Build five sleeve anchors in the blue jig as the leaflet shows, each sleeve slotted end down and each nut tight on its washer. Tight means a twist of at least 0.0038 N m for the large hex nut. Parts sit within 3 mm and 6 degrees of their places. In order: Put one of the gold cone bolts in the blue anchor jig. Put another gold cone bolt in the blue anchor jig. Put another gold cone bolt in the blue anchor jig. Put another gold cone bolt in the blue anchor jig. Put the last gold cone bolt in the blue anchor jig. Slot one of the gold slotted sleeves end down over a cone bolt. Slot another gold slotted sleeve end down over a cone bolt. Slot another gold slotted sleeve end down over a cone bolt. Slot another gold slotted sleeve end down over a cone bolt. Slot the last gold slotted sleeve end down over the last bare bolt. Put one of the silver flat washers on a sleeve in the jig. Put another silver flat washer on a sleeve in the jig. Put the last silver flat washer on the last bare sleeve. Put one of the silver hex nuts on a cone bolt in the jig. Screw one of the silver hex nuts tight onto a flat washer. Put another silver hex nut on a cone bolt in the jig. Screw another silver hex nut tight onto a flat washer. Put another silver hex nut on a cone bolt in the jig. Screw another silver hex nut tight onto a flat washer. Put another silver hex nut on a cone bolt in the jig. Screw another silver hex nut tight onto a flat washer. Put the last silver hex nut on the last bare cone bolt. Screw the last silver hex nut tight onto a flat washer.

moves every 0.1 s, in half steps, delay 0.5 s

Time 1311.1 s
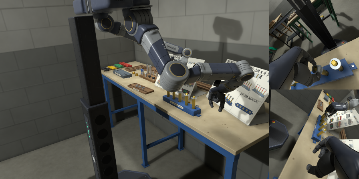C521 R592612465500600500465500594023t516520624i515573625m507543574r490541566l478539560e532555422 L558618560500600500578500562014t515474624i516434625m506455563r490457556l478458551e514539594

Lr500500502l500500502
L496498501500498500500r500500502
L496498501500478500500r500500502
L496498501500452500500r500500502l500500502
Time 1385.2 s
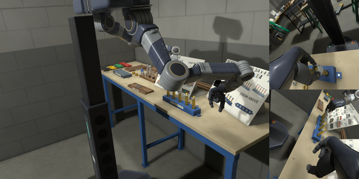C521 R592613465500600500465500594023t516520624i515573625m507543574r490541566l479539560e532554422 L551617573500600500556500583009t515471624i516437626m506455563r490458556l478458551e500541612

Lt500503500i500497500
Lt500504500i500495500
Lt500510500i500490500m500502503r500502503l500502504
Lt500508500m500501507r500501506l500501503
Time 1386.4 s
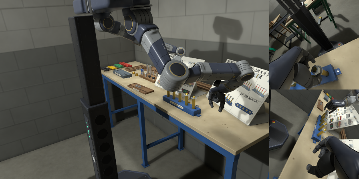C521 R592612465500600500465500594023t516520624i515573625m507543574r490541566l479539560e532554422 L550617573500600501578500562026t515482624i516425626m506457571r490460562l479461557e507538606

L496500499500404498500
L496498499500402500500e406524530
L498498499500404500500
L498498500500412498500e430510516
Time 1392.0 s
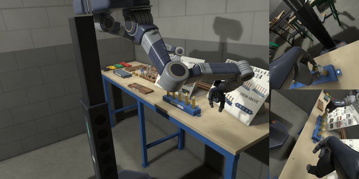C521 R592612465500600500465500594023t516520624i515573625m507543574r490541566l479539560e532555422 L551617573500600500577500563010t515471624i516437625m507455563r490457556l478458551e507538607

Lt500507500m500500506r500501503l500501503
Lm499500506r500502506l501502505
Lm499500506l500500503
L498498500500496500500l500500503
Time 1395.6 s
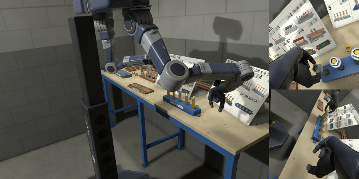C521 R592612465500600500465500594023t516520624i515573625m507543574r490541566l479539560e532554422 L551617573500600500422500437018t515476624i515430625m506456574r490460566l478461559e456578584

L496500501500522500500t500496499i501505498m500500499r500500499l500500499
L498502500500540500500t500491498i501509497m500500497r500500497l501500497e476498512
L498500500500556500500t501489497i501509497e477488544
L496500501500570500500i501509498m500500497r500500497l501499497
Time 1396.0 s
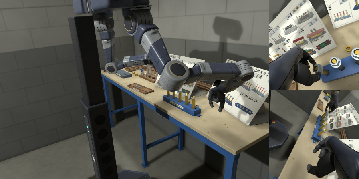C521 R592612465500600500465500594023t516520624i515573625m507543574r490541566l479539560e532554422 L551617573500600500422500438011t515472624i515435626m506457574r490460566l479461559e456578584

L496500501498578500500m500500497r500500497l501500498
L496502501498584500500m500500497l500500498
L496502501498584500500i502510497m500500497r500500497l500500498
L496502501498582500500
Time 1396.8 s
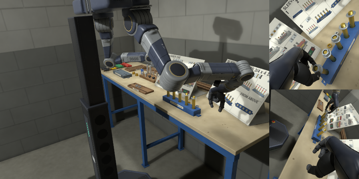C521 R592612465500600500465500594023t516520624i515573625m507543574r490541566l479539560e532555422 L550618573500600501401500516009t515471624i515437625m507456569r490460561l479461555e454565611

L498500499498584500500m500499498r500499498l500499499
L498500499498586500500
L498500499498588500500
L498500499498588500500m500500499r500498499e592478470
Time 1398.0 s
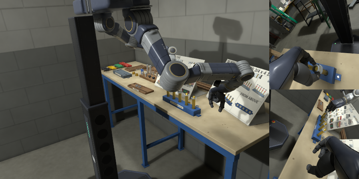C521 R592612465500600500465500594023t516520624i515573625m507543574r490541566l479539560e532555422 L550618574500600500540500592009t515471623i516437625m507455563r490457556l478458551e495543615

Lt500502500i500499500
Lt500503500i500497500
Lt500504500i500496500
Lt500508500i500492500m500501504r500501502l500501502
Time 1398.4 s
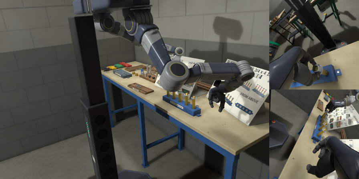C521 R592612465500600500465500594023t516520624i515573625m507543574r490541566l479539560e532554422 L550618573500600500575500566009t515471623i516437625m507455563r490457556l478458551e505539607

Li500493500m500501506r500502506l500501503
Lt500505501i500495500m500500506r500502504
Lm500500506r500503504l501501505
Lm500500505r500502504
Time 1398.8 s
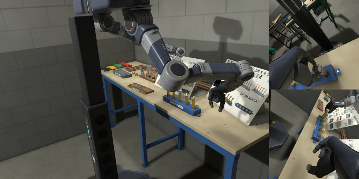C521 R592612465500600500465500594023t516520624i515573625m507543574r490541566l479539560e532554422 L550618573499600500578501562013t515473623i516435625m507455563r490457556l478458551e506539606

L498498500501482498500i499499500m500500504l501501504
L498498500501454498500e470506530
L496498501500432500500i500499500r500500502
L494500501498418500500r500499501l500500501e431522549
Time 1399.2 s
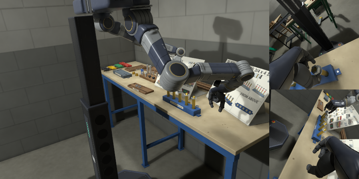C521 R592612465500600500465500594023t516520624i515573625m507543574r490541566l479539560e532554422 L550618573499600500578501562024t515480624i515427625m507456568r490459560l478459554e506539606

L496500501500410498500r500499501
L496498501500406498500r500499501e410526544
L498496499500404498500
L496498499500402500500e410520527
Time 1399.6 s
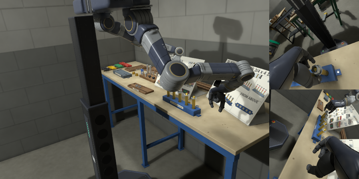C521 R592612465500600500465500594023t516520624i515573625m507543574r490541566l479539560e532554422 L551618573500600501561499579025t515481624i515425625m507456574r490461564l479461559e500541612

L496500499500406500500
L498500500500412500500e429524502
L498500499500416498500e435538486
L498498499500418498500
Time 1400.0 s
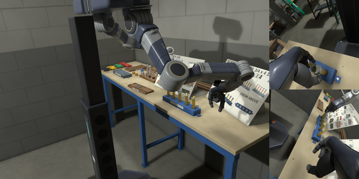C521 R592612465500600500465500594023t516520624i515573625m507543574r490541566l479539560e532554422 L550618573500600501505499600026t515481624i515425625m507456574r490460565l479461560e485545620

L498498499500420500500e448560453
L500500500500418500500
L500500502502414500500
L499500502502410500500
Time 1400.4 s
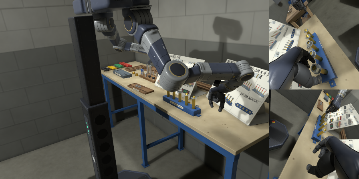C521 R592612465500600500465500594023t516520624i515573625m507543574r490541566l479539560e532554422 L550618573499600501439498579026t515481624i515425625m507456574r490460566l479461560e467550624

L499500502502408500500
L499500502502410501500t500496500i500504500e512548386
L494504501502420501500
L492506502502442501500t500499500i500499500
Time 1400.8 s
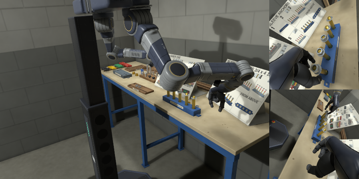C521 R592612465500600500465501594023t516520624i515573625m507543574r490541566l479539560e532554422 L550618573500600500404500528026t515481624i515425625m507456574r490460566l479461560e455563613

L492504502500472502500t500495499i500504500m500500499r500500499l500500499
L495502503500492502500t500499500i500502500m499500501r499500500l500501500
Lt500497500i500503500m499500500l500501500
L496500499t500501500i500499500m500500501r500500501
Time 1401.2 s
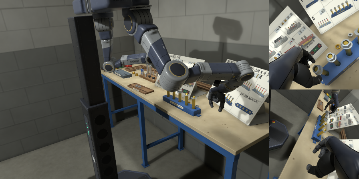C521 R592612465500600500465500594023t516520624i515573625m507543574r490541566l479539560e532554422 L551617573501600499408501461024t515480625i515426625m507456574r490460566l479461560e452577587

Lt500501500
Lt500496500i500504500l500499500
Lt500496500i500504500
Lt500496500i500504500
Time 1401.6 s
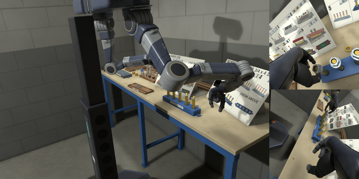C521 R592613465500600500465500594023t516520624i515573625m507543574r490541566l479539560e532554422 L551617573500600500422500437018t515476624i515429625m506456573r490460565l479461559e455579582

Lt500496500i500504500
Lt500496500i500504500
Lt500496500i500504500
Lt500499499i500502499
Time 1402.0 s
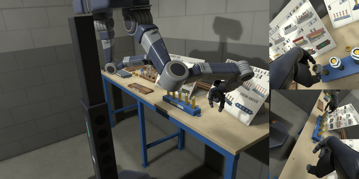C521 R592612465500600500465500594023t516520624i515573625m507543574r490541566l479539560e532554422 L551617573500600500422500438018t515476624i515429625m506456574r490460566l479461560e456579582

Lt500495498i500506498m500500498r500500498l501500499
Lt501490497i501510497m500500497r500500497l501500497
Lt501489497i501510497m500500497
L496500501500508500500m500500497r500500497l501500497
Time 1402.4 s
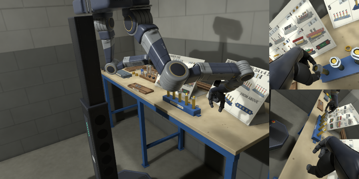C521 R592612465500600500465500594023t516520624i515573625m507543574r490541566l479539560e532554422 L551618573500600500422500438010t515471624i515434626m507456574r490460566l478461560e456579582

L496500501500528500500m500500497r500500497e479502499
L496500501500546500500m500500497r500500497l500500498e472498511
L496500501500560500500m500500497r500500497l500500498e476488545
L496502501500572500500
L496502501498580500500m500500497r500499497l500499498
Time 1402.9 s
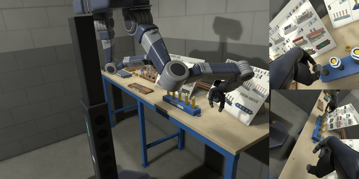C521 R592612465500600500465500594023t516520624i515573625m507543574r490541566l479539560e532554422 L551618573500600500421500438009t515470624i515436625m507456571r490460563l479461557e456579582

L496502501498584500500
L496502501498584500500m500500497l500499498
L496502499498584500500r499499498
L498502500498582500500
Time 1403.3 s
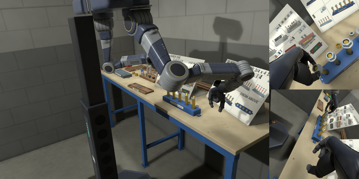C521 R592612465500600500465500594023t516520624i515573625m507543574r490541566l479539560e532555422 L551618573500600501404500473009t515470624i515436625m507456568r490460560l479461554e451578586

L499502502499582502500m500499499l500499499
L498502500500584502500
L500500498498586500500r500498499
L500500498498588500500
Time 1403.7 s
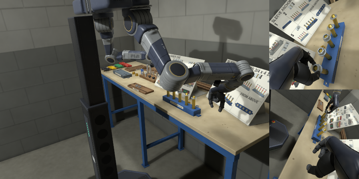C521 R592612465500600500465501594023t516520624i515573625m507543574r490541566l479539560e532555422 L550618573500600501406499535009t515470624i515436625m507456564r490459557l479459552e454565611

L498500499498588500500
L497500497498588500500
L497500497498586500500e593472468
L498500499500584502500
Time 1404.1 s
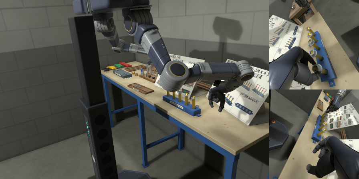C521 R592612465500600500465501594023t516520624i515573625m507543574r490541566l479539560e532555422 L550618573499600502446498584009t515469624i515436625m507455563r490458556l478458551e467550624

L498500499500582502500
L497500497500572500500
L497500497500560500500
L496500499500550502500e549482462
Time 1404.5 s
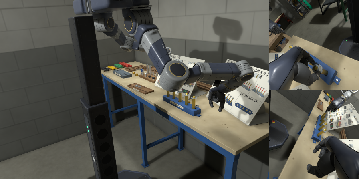C521 R592612465500600500465501594023t516520624i515573625m507543574r490541566l479539560e532555422 L550618573500600500509500600009t515469624i515436625m507455563r490457556l478458551e483547620

L496500499500540502500t500494499i501506499
Lt500499500i500502500
L496500501500506500500t500501500i500499500
Lt500502500i500498500
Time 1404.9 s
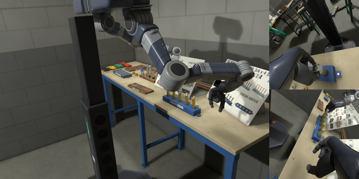C521 R592613465500600500465500594023t516520624i515573625m507543574r490541566l479539560e532554422 L550618573501600500562500579009t515469624i515436625m507455563r490457556l478458551e500542611

L496500501t500503500i500497500
Lt500506500i500495500m500500501r500501501l500500501
Lt500509500i500493500m500501505r500502504l500502504
Lm500500506l500501503
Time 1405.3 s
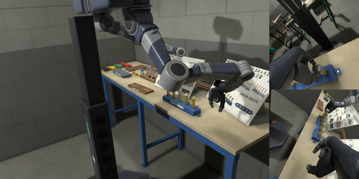C521 R592613465500600500465500594023t516520624i515573625m507543574r490541566l479539560e532554422 L550618573500600500578500562011t515471624i515435625m507455563r490457556l478458551e506539606

Li500496500m499500506r500501506l501502505
Lm499500505l500500503
L498498500500492500500m500501505r500500502l500500503
L498498500500468500500r500500502l500500502
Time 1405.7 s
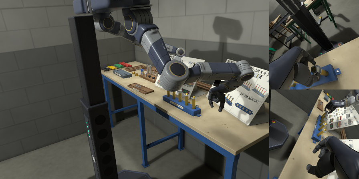C521 R592612465500600500465500594023t516520624i515573625m507543574r490541566l479539560e532554422 L550618573500600500578500562019t515477624i515429625m507455565r490458557l478459552e506539606

L496498501500442500500r500500502
L496498501500424500500e438520549
L496498501500412498500r500500502l501500501
L496498499500408498500e410528546
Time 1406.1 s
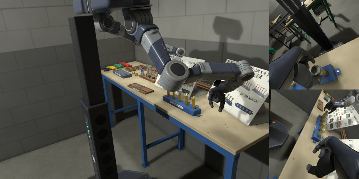C521 R592612465500600500465500594023t516520624i515573625m507543574r490541566l479539560e532554422 L550618573500600500578500563025t515481624i515425625m506456571r490459563l478460557e506539606

L496498499500406500500r500501501
L496500499500402500500e406524528
L498500500500402498500
L498500500500410500500
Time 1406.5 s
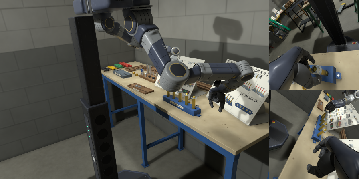C521 R592613465500600500465500594023t516520624i515573625m507543574r490541566l479539560e532555422 L550618573500600501540500591025t515481624i515425625m507456574r490459564l478460558e498542613

L498500499500418500500l500501501
L498498499500422500500
L498498499500424498500
L498500499500422498500
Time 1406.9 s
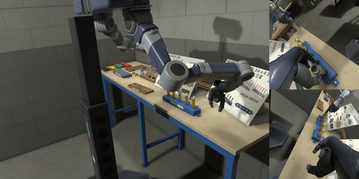C521 R592612465500600500465500594023t516520624i515573625m507543574r490541566l479539560e532555422 L550618573500600501468499595025t515481624i515425625m507456574r490460566l479460559e477548622

L498500499500418500500
L499498502502414500500
L499498502502410501500
L499500502502406501500t500498500i500502500
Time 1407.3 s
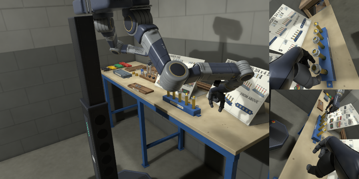C521 R592612465500600500465500594023t516520624i515573625m507543574r490541566l479539560e532555422 L550618573499600500419499558025t515481624i515425625m507456574r490460566l479461560e463552623

L497502503502412501500e515546388
L494504501502422501500t501494500i501506500m500500498r500499498l500499498e531520437
L492506502502450501500t500501500i500500501m499500500r500499500l500499500
L493504504502480501500t500497500i500503500l500500499
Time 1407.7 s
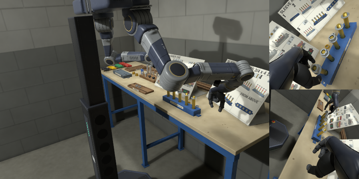C521 R592612465500600500465501594023t516520624i515573625m507543574r490541566l479539560e532555422 L551618573501600500400501499025t515481624i515425625m507456574r490460566l479461560e452568607

L495502503500496502500t500500501i499500500r500500501l500500501
Lt500498500i500504499
Lt500501500i499500500m500500501
L496500499t500497500i500502500
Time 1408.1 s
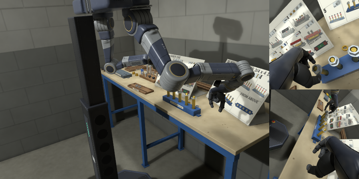C521 R592613465500600500465500594023t516520624i515573625m507543574r490541566l479539560e532554422 L551618573501600500421501439020t515477624i516429625m506456573r490459565l479461559e455579583

Lt500496500i500504500
Li500505500
Lt500496500i500505500
Lt500496500i500505500
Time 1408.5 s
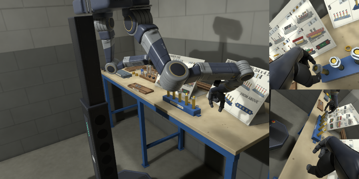C521 R592612465500600500465501593023t516520624i515573625m507543574r490541566l479539560e532554422 L551618573500600500422500438018t515477624i515430625m506457574r490459566l479461560e456579584

Lt500496500i500505500
Lt500501500i500501500
L496500501500516500500t500496499i500505499m500500499l500500499e489500507
L496502501500536500500t500492497i501509497m500500497r500500497l500500498
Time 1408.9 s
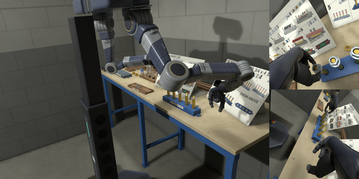C521 R592613465500600500465500594023t516520624i515573625m507543574r490541566l479539560e532554422 L551618573500600501422500438013t515473624i515433625m506457574r490459566l479461560e456579584

L497500503500552500500t501488497i502511497l501500497e476488536
L498500500500566500500m500500497r500500497
L497500503498576500500t501488497i501511497m500500497r500500497l501499498
L496500501498582500500i501511497m500500497l501500498
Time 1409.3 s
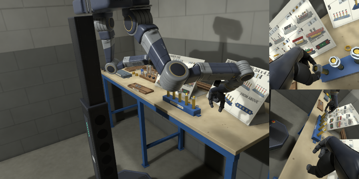C521 R592612465500600500465500594023t516520624i515573625m507543574r490541566l479539560e532554422 L551618573500600501421500439011t515472625i515435626m506457574r490459566l479461560e456579584

L496502501498584500500t501489497m500500497r500500497l500500498
L496502499498584500500
L496500501498580500500m500500497r500499497l500500498
L498500500498576500500
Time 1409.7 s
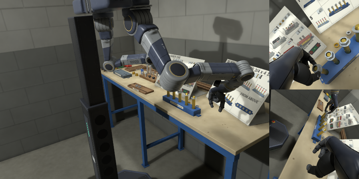C521 R592612465500600500465500594023t516520624i515573625m507543574r490541566l479539560e532554422 L551618573500600501402500479009t515470624i516436625m506456571r490459563l479461557e451576592

L499500502498576500500m500500497r500499497l500499498
L498500500500578500500
L498500499500580500500m500499498r499499498l500499499
L498500499498582500500
